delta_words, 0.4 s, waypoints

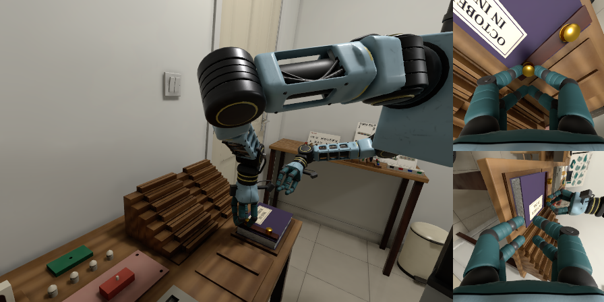R 255 364 785, -56 47 -68, -30 -88 -36, 12, tips 18 -14 131, 19 14 131, -19 14 131, -19 -14 131. L 82 394 586, 0 100 0, 26 0 -97, 12, tips 18 14 130, 19 -14 130, -19 -6 128, -19 5 128. Base. Camera 454, 2 28 96, 100 -8 0

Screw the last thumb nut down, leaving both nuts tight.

R right 0 open 1t500500500i500500500m500500500r500500500 L left 1 up 1 away 5 cw 18 close 12t500489496i500519492m500510495r500490495 B500500500
